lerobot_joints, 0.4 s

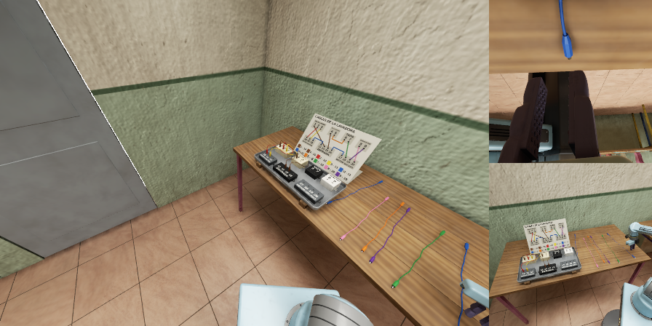R joints 119 80 81 96 146 -121 57, 132 -494 82, -25 21 -95, -63 -78 -1, 20. Torso joints 576. Base. Camera 25 190 733, 76 5 -65, 6 -100 0
{"j1.pos": 118.5, "j2.pos": 79.7, "j3.pos": 80.9, "j4.pos": 96.2, "j5.pos": 146.3, "j6.pos": -121.3, "j7.pos": 56.6, "grip.pos": 28, "t1.pos": 576.4, "forward.pos": 0.0, "left.pos": 0.0, "turn_left.pos": 0.0}

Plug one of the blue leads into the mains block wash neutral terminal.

{"j1.pos": 118.5, "j2.pos": 83.1, "j3.pos": 80.0, "j4.pos": 95.4, "j5.pos": 142.5, "j6.pos": -121.1, "j7.pos": 55.9, "grip.pos": 28, "t1.pos": 579.1, "forward.pos": 0.0, "left.pos": 0.0, "turn_left.pos": 0.0}
